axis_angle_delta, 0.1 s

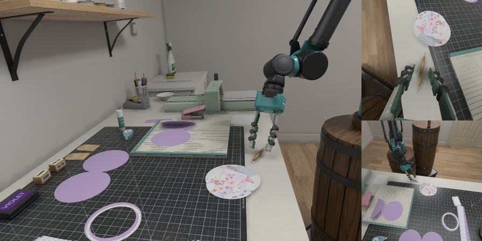R 341 487 37, -19 51 -84, 94 35 1, 40. Camera -149 1057 395, 81 -48 -34, -53 -84 -9

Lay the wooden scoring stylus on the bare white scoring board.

position: 0.0 0.0 -0.5; rotation: -0.97 -0.21 0.10 0.1
